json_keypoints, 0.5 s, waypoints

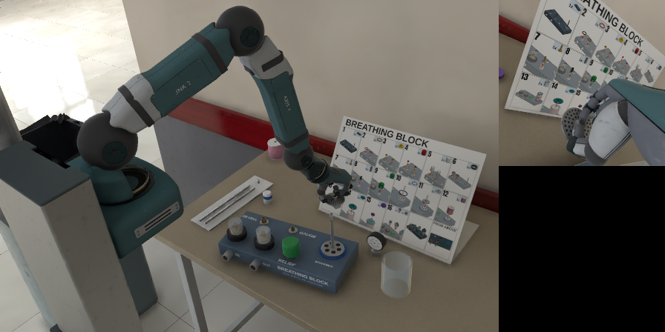R 573 -174 133, 5 9 -99, 88 -48 0, 4, tips 18 32 106, 19 58 108, 6 44 65. Base. Camera -354 -816 996, 58 61 -54, 66 -74 -12
{"arm": {"points": [566.3, -184.7, 252.1, 562.1, -168.3, 132.7, 583.3, -179.9, 132.8], "thumb": [17.9, 31.8, 106.3], "index": [18.8, 58.2, 108.2], "middle": [6.4, 43.5, 64.8]}, "base": [0.0, 0.0, 0.000]}

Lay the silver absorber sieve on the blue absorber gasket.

{"arm": {"points": [529.3, -206.6, 304.1, 527.0, -190.0, 184.8, 544.7, -201.3, 184.7], "thumb": [17.6, 32.5, 105.5], "index": [19.4, 54.2, 106.2], "middle": [6.3, 43.6, 64.7]}}
